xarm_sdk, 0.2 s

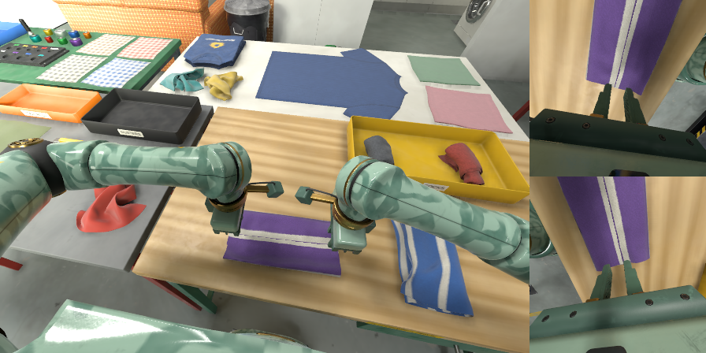R 350 -100 937, 7 1 -100, 100 4 7, 22. L 347 116 936, 7 0 -100, -100 -5 -7, 22. Base. Head 10 52. Camera 127 13 1406, 61 11 -79, 17 -99 0
right.set_servo_cartesian([350.1, -99.6, 936.6, 176.0, -0.1, 92.2])
right.set_gripper_position(169)
left.set_servo_cartesian([346.7, 116.1, 935.7, -175.8, -0.1, -87.0])
left.set_gripper_position(173)
base.move(0.0, 0.0, 0.0)
head.move(9.9, 52.0)

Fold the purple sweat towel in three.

right.set_servo_cartesian([355.8, -102.8, 931.2, 176.8, 0.0, 92.2])
right.set_gripper_position(0)
left.set_servo_cartesian([354.7, 114.4, 930.8, -176.8, 0.0, -87.0])
